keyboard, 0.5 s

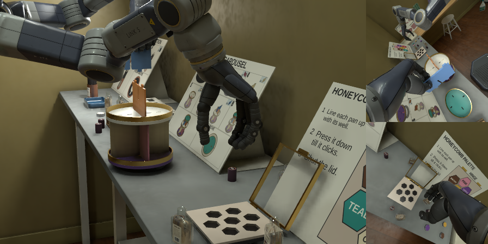R 65 230 772, -16 98 -7, 92 18 36, 40, tips 15 19 124, 21 74 125, 4 74 126, -13 75 122, -28 77 110. L -127 131 1334, -1 100 -1, -21 1 98, 0, tips 15 -39 125, 21 -54 126, 5 -52 125, -13 -50 121, -28 -50 110. Base. Camera 431, 0 25 97, 100 0 0

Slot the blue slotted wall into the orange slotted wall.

R> s1 x1 L> d25 r10 s105 e1
